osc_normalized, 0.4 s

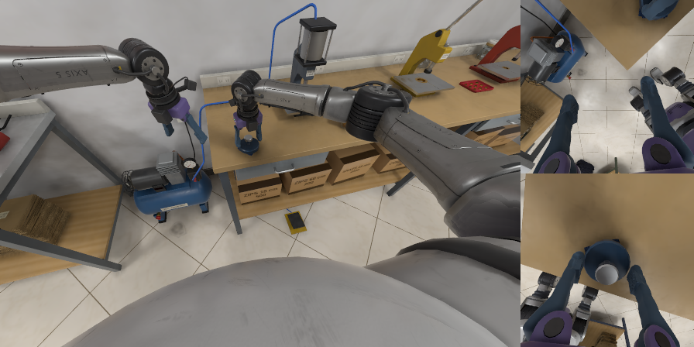R 609 -100 44, 10 2 -100, 16 -99 0, 70. L 568 96 145, 10 -6 -99, -52 -85 0, 100. Camera 111 -18 508, 58 -15 -80, -25 -97 0

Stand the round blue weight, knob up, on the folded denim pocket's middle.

[-0.034, -0.011, 0.249, 0.000, 0.000, 0.000, -0.41, 0.000, 0.000, 0.000, 0.000, 0.000, 0.000, -0.99]
